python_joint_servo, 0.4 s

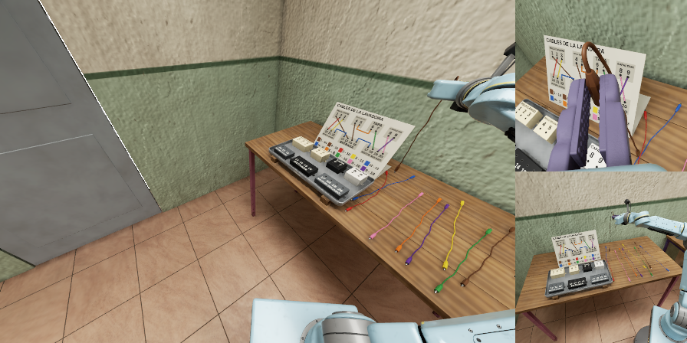R joints 93 49 109 91 88 -41 65, 573 -331 487, 94 -31 -13, -31 -95 0, 9. Torso joints 464. Base. Camera 25 190 621, 76 5 -65, 6 -100 0
arm.servo_j([1.618, 0.854, 1.896, 1.585, 1.530, -0.711, 1.129])
arm.gripper.move(0.009)
torso.move(0.464)
base.move(0.000, 0.000, 0.000)

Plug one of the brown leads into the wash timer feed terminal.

arm.gripper.move(0.000)
